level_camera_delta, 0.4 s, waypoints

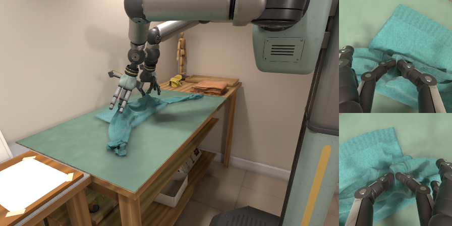R -137 310 1102, -22 93 30, 80 0 60, 0, tips 0 -11 146, 23 79 144, 0 7 148, -23 77 145. L -230 309 932, -37 93 3, 9 0 100, 0, tips 0 11 146, 23 -81 144, 0 -5 147, -23 -87 141. Base. Camera 1207, 0 36 93, 100 1 0

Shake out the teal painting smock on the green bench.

R530462480500487500500t500532480i500499500m500455464r500501500 L532462486500514500500t500468480i500500500m500542466r500498499 B500500500
